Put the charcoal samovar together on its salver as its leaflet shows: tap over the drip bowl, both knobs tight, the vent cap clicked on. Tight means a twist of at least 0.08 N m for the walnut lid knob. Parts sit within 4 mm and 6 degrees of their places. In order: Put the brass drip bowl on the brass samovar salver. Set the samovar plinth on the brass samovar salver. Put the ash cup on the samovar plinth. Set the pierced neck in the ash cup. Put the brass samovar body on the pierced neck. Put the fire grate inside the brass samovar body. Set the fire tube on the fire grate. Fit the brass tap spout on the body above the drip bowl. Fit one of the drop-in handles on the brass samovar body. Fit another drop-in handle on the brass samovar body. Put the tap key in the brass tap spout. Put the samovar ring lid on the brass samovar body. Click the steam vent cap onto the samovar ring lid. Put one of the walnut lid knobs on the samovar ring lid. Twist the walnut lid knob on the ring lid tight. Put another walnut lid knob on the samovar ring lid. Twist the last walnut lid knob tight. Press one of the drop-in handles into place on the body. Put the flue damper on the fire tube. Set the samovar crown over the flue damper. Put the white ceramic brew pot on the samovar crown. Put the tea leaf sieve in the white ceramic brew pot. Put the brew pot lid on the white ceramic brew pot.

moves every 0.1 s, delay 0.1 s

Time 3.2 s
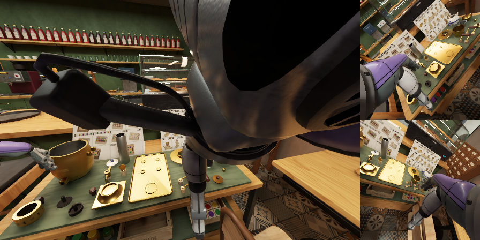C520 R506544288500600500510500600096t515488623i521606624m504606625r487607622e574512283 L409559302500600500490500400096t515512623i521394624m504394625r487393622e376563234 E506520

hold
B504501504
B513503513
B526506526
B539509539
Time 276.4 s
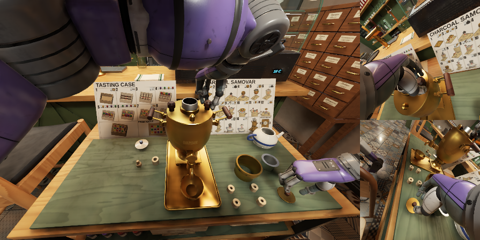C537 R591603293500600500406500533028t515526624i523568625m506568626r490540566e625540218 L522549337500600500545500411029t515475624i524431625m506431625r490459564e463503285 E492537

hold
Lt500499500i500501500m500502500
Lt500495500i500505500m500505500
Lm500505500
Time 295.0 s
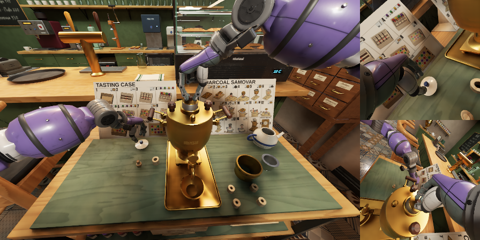C537 R507542336498600503406497533010t516534625i524558626m507559626r490543556e591515290 L451602351500600500467500406031t515476624i523430625m506431625r490460566e398548268 E492537

Rt500491499i500508499m500509499r500499504
Rt500490499i500507500r500499505
Rt499491499r500499505
Rm500501500r500499505
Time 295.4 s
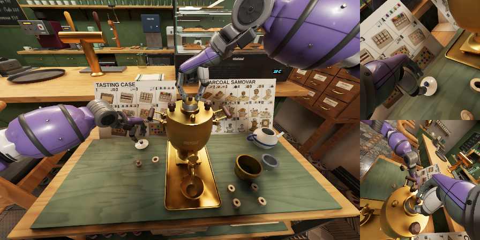C537 R507543336498600503406497533027t515524624i524566625m507567625r490541560e591515290 L451602351500600500467500406031t515476624i523430625m506431625r490460566e398548268 E492537

R500494500t500501501i500501500r500499505
R500485500t500503501
R500476500t500504501
R500472500r500500501
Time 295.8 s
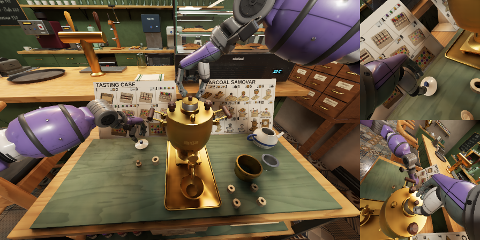C537 R507537336498600503406497533026t515525625i524567625m507567625r490540565e590513290 L451602351500600500467500406031t515476624i523430625m506431625r490460566e397548268 E492537

R510477496500501500500e504488493
R527489489500502500500
R542501483499503500500
R549511481499503499500 L501500500
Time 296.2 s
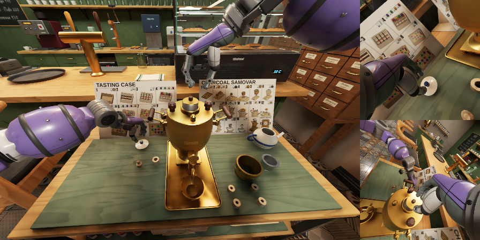C537 R517532332498600503406497535025t515527625i524567625m507567625r490540566e597512285 L451602351500600500467500406031t515476624i523430625m506431625r490460566e398548268 E492537

R549517481499503499500
R548522481499503499500
R547526481498503499500
R546530481498503499500
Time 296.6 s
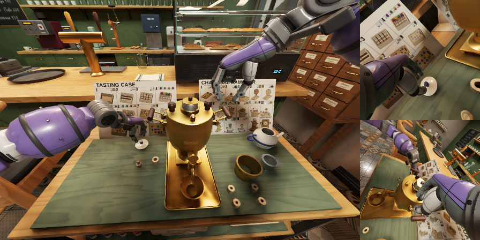C537 R537541324499600502408498539025t515527625i524567625m507567625r490540566e612521271 L451602351500600500467500406031t515476624i523430625m506431625r490460566e398548268 E492537

R542534483499503499500
R538538485499503500500
R534543487499502500500
R530547488499502499500
